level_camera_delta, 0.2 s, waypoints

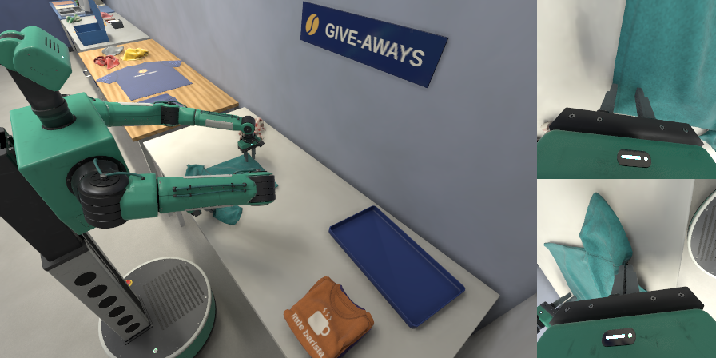R -259 921 783, 41 87 29, -67 50 -55, 2. L -104 926 1146, -1 100 1, -82 0 -58, 33. Base. Camera 950, 0 69 73, 100 0 0

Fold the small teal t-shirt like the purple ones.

R500500500500500500502 L500506500 B500500500
